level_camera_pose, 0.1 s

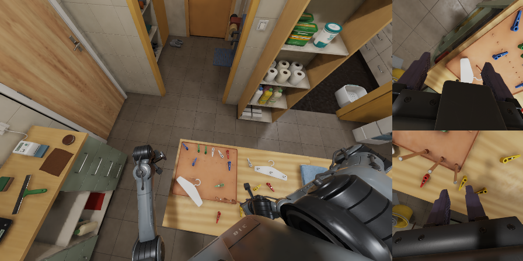R 264 801 -71, 0 100 0, 89 0 46, 30. L -232 775 144, 0 100 0, 86 0 51, 94. Base. Camera 1042, 0 91 41, 100 0 0
R566700232500600500589500546030 L442694286500600500586500551094 B500500500

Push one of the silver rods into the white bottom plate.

R566702232500600500589500546030
